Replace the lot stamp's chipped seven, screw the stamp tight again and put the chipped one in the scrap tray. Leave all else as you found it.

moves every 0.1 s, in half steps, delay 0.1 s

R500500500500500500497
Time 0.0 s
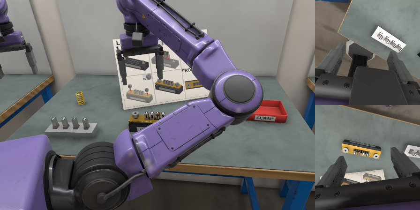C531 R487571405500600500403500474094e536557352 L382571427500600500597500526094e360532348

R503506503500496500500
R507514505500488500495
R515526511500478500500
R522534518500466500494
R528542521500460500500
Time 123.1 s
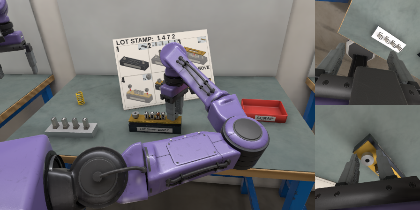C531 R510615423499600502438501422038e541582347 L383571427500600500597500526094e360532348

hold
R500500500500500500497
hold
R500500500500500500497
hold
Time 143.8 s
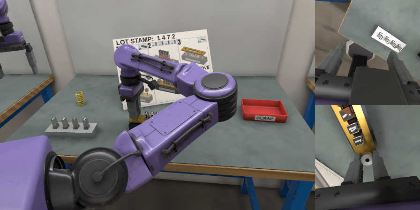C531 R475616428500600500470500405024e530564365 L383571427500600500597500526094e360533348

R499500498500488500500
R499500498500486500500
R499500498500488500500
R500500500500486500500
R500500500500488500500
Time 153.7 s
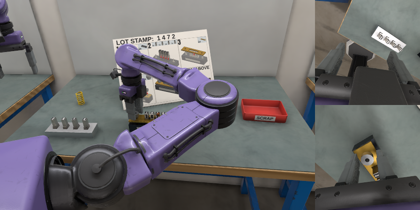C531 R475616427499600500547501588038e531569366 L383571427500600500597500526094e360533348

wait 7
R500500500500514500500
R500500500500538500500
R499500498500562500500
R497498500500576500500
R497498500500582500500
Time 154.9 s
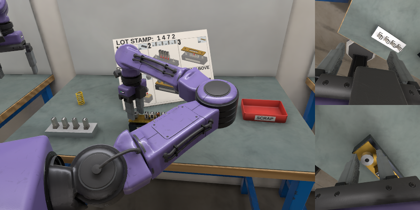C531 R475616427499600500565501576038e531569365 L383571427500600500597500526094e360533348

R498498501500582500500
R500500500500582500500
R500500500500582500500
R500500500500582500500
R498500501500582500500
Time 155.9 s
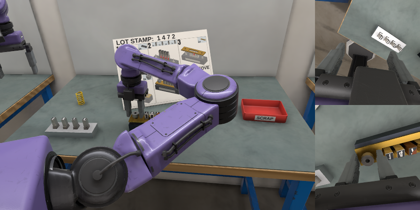C531 R475616428499600501596501471038e531565365 L383571427500600500597500526094e360533348

R500500500500582500500
R500500500500582500500
R500498500500582500500
R500500500499582498500
R500498500499582498500
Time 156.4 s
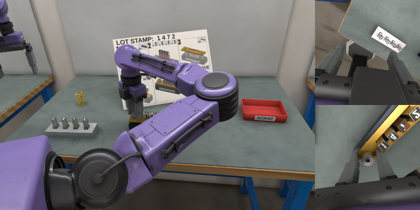C531 R475616428499600501564501423038e531563364 L383571427500600500597500526094e360533348

R500500500498582501500
R500500500500582500500
R500500500500582500500
R499498498500582500500
R499500498500584500500
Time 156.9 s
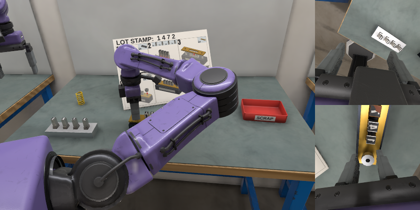C531 R475616428500600501512501401038e530561364 L383571427500600500597500526094e360533348

R499500498500584500500
R502500499500582500500
R502500499498568501500
R500498500500544500500
R500500500
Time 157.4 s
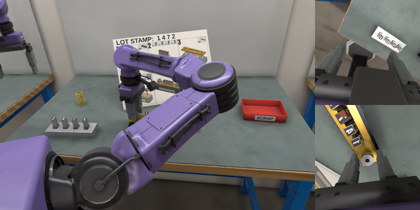C531 R475616427500600501458500409038e529557363 L383571427500600500597500526094e360533348

hold
R500500500
hold
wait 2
R499500498498498501497
R499500498498498501497
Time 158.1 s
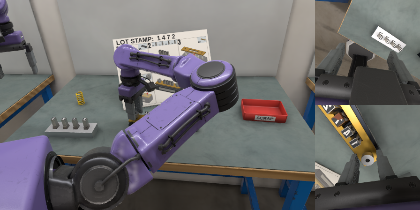C531 R475616428500600501453501412037e529556363 L383571427500600500597500526094e360533348

R500500500500500500497
hold
R500500500500502500497
R500498500500500500500
R500498500500500500497
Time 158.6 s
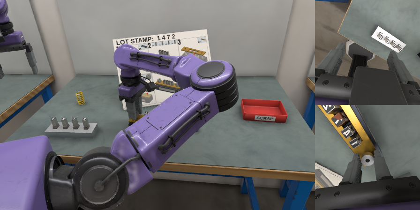C531 R475616428500600500453500412029e529557363 L383571427500600500597500526094e360533348

hold
R500500500500500500497
hold
R500500500500500500497
hold
R500500500500500500497
R500500500500500500497
R500500500500500500497
R500500500500500500497
R500500500500500500497
R500500500500500500497
R500500500500500500497
R500500500500500500497
R500500500500500500497
R500500500500500500497
R500500500500500500497
R500500500500500500497
R500500500500500500497
R500500500500500500497
R500500500500500500497
R500500500500500500497
R500500500500500500497
R500500500500500500497
R500500500500500500497
R500500500500500500497
R500500500500500500497
R500500500500494500497
R500500500500466500497
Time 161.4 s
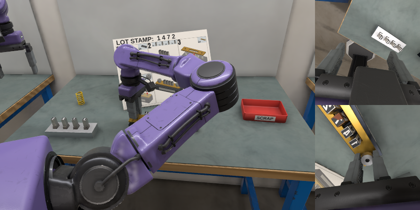C531 R475616427500600501453500412024e529556363 L382571427500600500597500526094e360533348

R500500500500434500497
R500500500500410500497
R500500500500398500497
R500500500500394500497
R500500500502394499497
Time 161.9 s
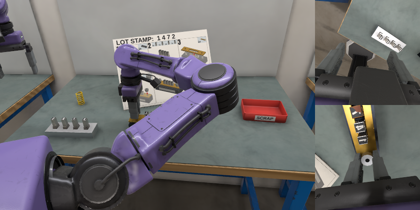C531 R475616428500600500494500400024e529558363 L383571427500600500597500526094e360533348

R500500500502394499497
R500500500502394499497
R500500500500394500497
R500500500500394500497
R500500500500392500497
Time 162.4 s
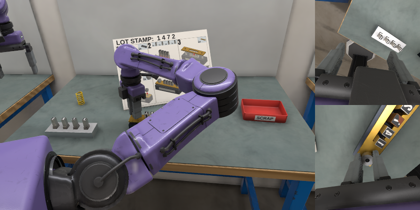C531 R475616428500600500563501422024e530561364 L382571427500600500597500526094e360533348

R500500500501392502497
R500500500501394502497
R500500500501394502497
R500500500500394500497
R500500500500394500497
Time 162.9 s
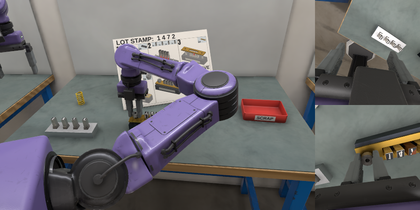C531 R475616428499600500599501486024e531563364 L383571427500600500597500526094e360533348

R500500500500394500497
R500500500500394500497
R500500500501392502497
R500500500501392502497
R500500500501398502497
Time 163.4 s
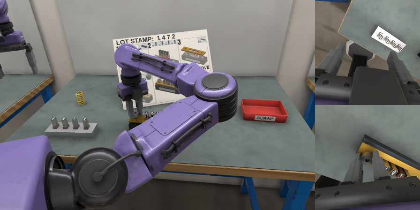C531 R475616428499600500582501557024e531564365 L382571427500600500597500526094e360533348

R500500500500426500497
R500500500500460500497
R500500500500484500497
R500500500500496500497
R500500500500500500497
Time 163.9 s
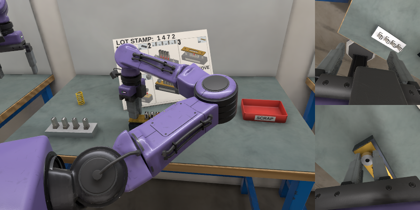C531 R475616427499600499547501588024e531565365 L382571427500600500597500526094e360533348

R500500500500500500497
R500500500500500500497
R500498500500500500497
R500498500500500500497
R500498500500500500497
R500496500500500500497
R500496500500500500497
R500500500500500500497
R500500500500500500497
R500500500500500500497
R500500500500500500497
R500500500500500500497
R500500500500500500497
R500500500500500500497
R500500500500500500497
R500500500500500500497
R500500500500500500497
R500500500500500500497
R500500500500500500497
R500500500500500500497
R500500500500500500497
R500500500500500500497
R500500500500500500497
R500500500500500500497
R500500500500500500497
R500500500500500500497
R500500500500500500497
R500500500500500500497
R500500500500500500497
R500500500500500500514
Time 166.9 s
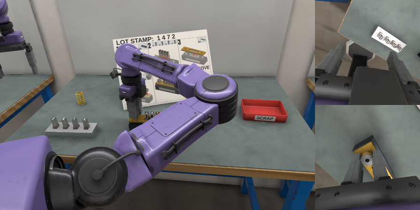C531 R475616427499600499547501588024e531565365 L382571427500600500597500526094e360533348

hold
hold
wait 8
R500500500500514500500
R500500500500538500500
R499500498500562500500
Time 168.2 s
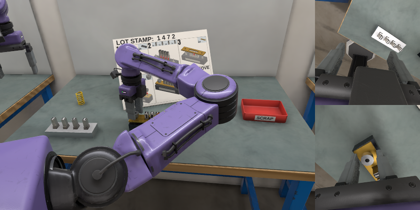C531 R475616428499600499550501587038e531565365 L383571427500600500597500526094e360533348

R499498498500576500500
R499500498500582500500
R498498501500582500500
R500500500500582500500
R500500500500582500500
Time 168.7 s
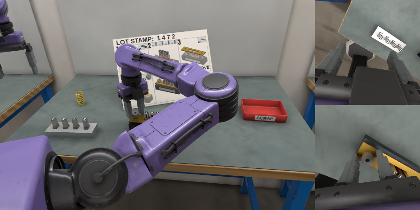C531 R474616428499600500587501550038e531564364 L383571427500600500597500526094e360533348

R500500500500582500500
R500500500500582500500
R500500500500582500500
R500500500500582500500
R500500500498582501500
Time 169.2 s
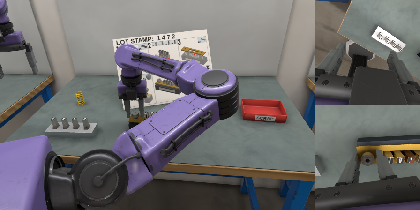C531 R475616428499600501600501494038e531562364 L383571427500600500597500526094e360533348

R500498500498582501500
R499498498500584500500
R499500498499582498500
R500500500499582498500
R498500501500582500500
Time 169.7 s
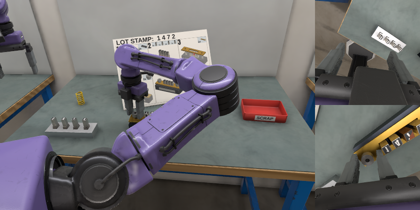C531 R475616428499600501583501445038e530559363 L383571427500600500597500526094e360533348

R500498500500582500500
R500500500500582500500
R500500500500582500500
R500500500500584500500
R500500500498584501500
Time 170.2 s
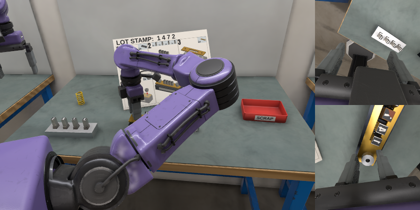C531 R475616428500600501534501406038e529555363 L383571427500600500597500526094e360533348

R500498497498582501500
R502498499500582500500
R502498499500582500500
R500500500500582500500
R499500498500568500500
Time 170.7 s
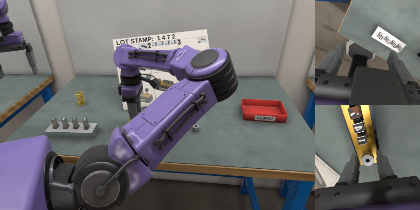C531 R475616428500600501477501403038e527549362 L383571427500600500597500526094e360533348

R500500500500544500500
R500500500
hold
hold
hold
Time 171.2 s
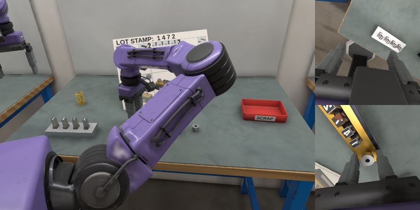C531 R475616428500600501453501412038e525546361 L382571427500600500597500526094e360533348

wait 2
R499500498500500500497
R499500498500500500497
hold
R500498500500500500497
hold
R500498500500500500497
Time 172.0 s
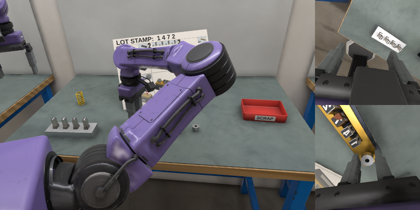C531 R475616427500600501453501412032e525546361 L382571427500600500597500526094e360533348

hold
R500500500500500500497
hold
R500500500500500500497
hold
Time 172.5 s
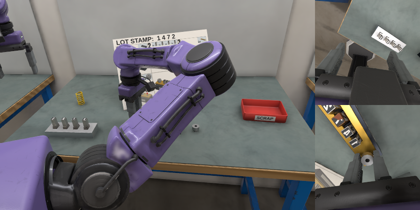C531 R475616427500600501453501412024e525546361 L382571427500600500597500526094e360533348

R500500500500500500497
hold
R500500500500500500497
R500500500500500500497
R500500500500500500497
R500500500500500500497
R500500500500500500497
R500500500500500500497
R500500500500500500497
R500500500500500500497
R500500500500500500497
R500500500500500500497
R500500500500500500497
R500500500500500500497
R500500500500500500497
R500500500500500500497
R500500500500500500497
R500500500500500500497
R500500500500500500497
R500500500500500500497
R500500500500500500497
R500500500500500500497
R500500500500500500497
R500500500500500500497
R500500500500500500497
R500500500500494500497
R500500500500466500497
R500500500500434500497
R500500500500408500497
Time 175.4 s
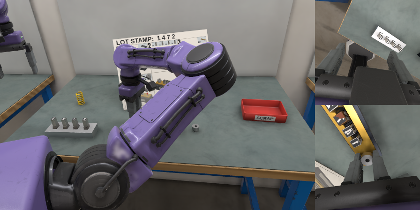C531 R475616428500600501461501408024e525546361 L382571427500600500597500526094e360533348

R500500500502398499497
R500500500502394499497
R500500500502394499497
R500500500500394500497
R500500500500394500497
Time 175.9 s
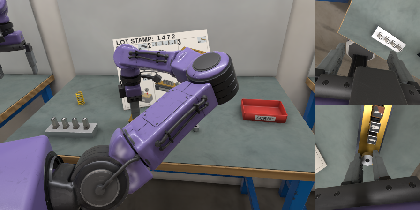C531 R475616428500600501531501405024e527551362 L382571427500600500597500526094e360533348

R500500500500394500497
R500500500501394502497
R500500500501394502497
R500500500501394502497
R500500500500394500500
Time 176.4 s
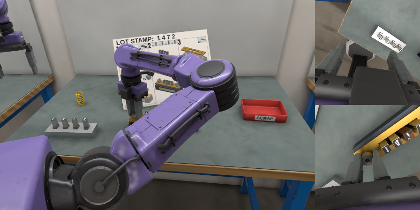C531 R475616428499600501587501451024e529556363 L382571427500600500597500526094e360533348

R500500500500394500500
R500500500500392500497
R500500500501392502497
R500500500501394502497
R500500500501394502500
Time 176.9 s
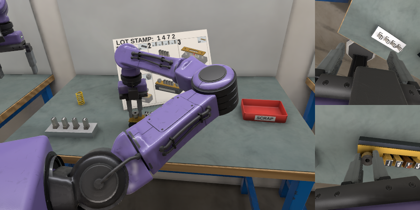C531 R475616428499600500597501523024e530559364 L382571427500600500597500526094e360533348

R500500500500394500500
R500500500500394500500
R500500500500398500497
R500500500500426500497
R500500500500458500497
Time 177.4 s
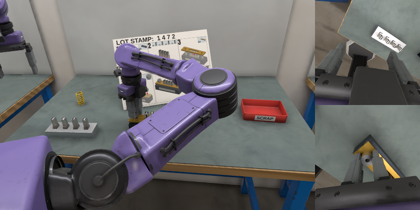C531 R474616428499600499557501582024e530561364 L382571427500600500597500526094e360533348

R500500500500484500497
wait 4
R500498500
hold
R498496501
hold
R500500500
hold
hold
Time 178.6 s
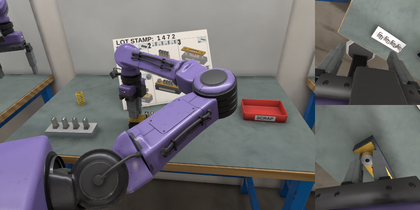C531 R474616428499600499547501588024e530562365 L383571427500600500597500526094e360533348

hold
hold
hold
hold
hold
hold
hold
hold
hold
hold
hold
hold
hold
hold
R500500500500500500514
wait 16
R500500500500510500500
R500500500500534500500
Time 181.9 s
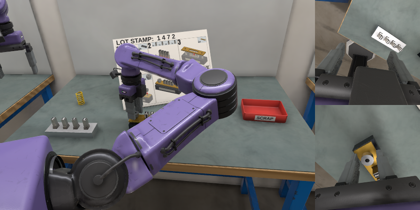C531 R475616428499600499547501588038e530562365 L383571427500600500597500526094e360533348

R499500498500558500500
R499500498500574500500
R499500498500580500500
R500498500500582500500
R500498500500582500500
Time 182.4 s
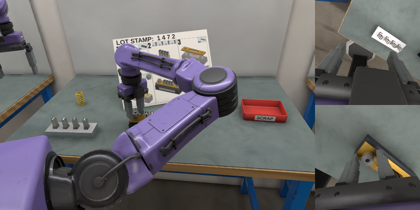C531 R474616427499600499579501561038e530560364 L382571427500600500597500526094e360533348

R500500500500582500500
R498500501500582500500
R500500500500582500500
R500498500500582500500
R500500500500582500500
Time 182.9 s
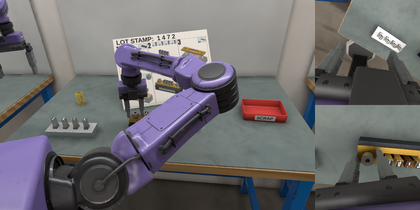C531 R475616428498600500600502508038e529557363 L383571427500600500597500526094e360533348

R500500500498582501500
R500500500498582501500
R499500498500584500500
R499498498500584500500
R499498498500582500500
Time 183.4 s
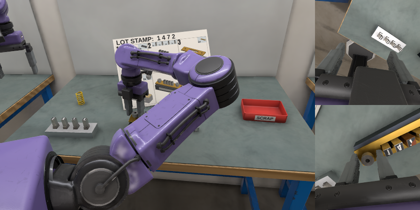C531 R475616428498600501588502452038e528554362 L383571427500600500597500526094e360533348

R500498500500582500500
R500500500499582498500
R500500500497582500500
R500500500498582501500
R500500500500582500500
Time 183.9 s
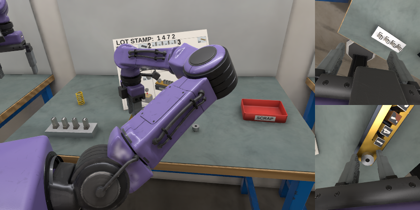C531 R475616428499600501547501412038e526548361 L383571427500600500597500526094e360533348

R500498500500582500500
R502500499500582500500
R500498500500582500500
R500500500500582500500
R500498500500582500500
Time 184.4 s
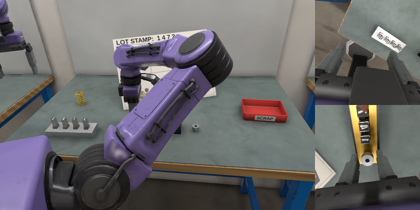C531 R475616428499600501491501400038e522540360 L383571427500600500597500526094e360533348

R500500500500574500500
R500500500500550500500
hold
hold
hold
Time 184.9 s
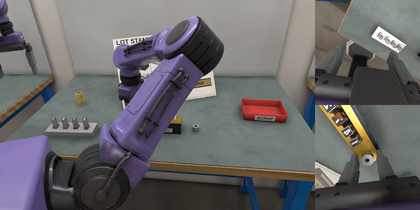C531 R475616428500600502453501412038e516534359 L382571427500600500597500526094e360533348

hold
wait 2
R500500500500500500497
R499500498498500501497
R500500500500500500497
hold
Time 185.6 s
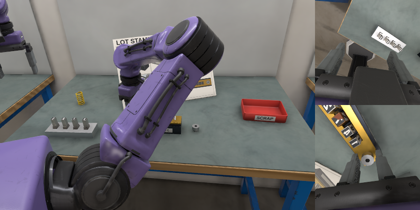C531 R475616428500600501453501412032e516534359 L383571427500600500597500526094e360533348

R500498500500500500497
hold
R500498500500500500497
hold
R500500500500500500497
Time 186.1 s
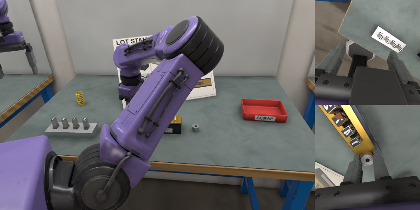C531 R475616428500600501453501412026e516534359 L383571427500600500597500526094e360533348

hold
R500500500500500500497
hold
R500500500500500500497
R500500500500500500497
R500500500500500500497
R500500500500500500497
R500500500500500500497
R500500500500500500497
R500500500500500500497
R500500500500500500497
R500500500500500500497
R500500500500500500497
R500500500500500500497
R500500500500500500497
R500500500500500500497
R500500500500500500497
R500500500500500500497
R500500500500500500497
hold
R500500500500500500497
R500500500500500500497
R500500500500500500497
R500500500500500500497
R500500500500498500497
R500500500502472499497
R500500500502440499497
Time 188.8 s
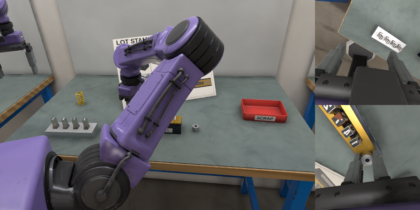C531 R475616428500600501454501411024e516534359 L382571427500600500597500526094e360533348

R500500500502412499500
R500500500500400500500
R500500500500396500500
R500500500500394500500
R500500500501394502500
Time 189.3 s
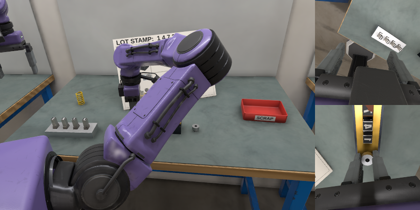C531 R475616428500600501513501401024e521540360 L383571427500600500597500526094e360533348

R500500500501394502500
R500500500501394502500
R500500500501394502500
R500500500501394502500
R500500500501394502500
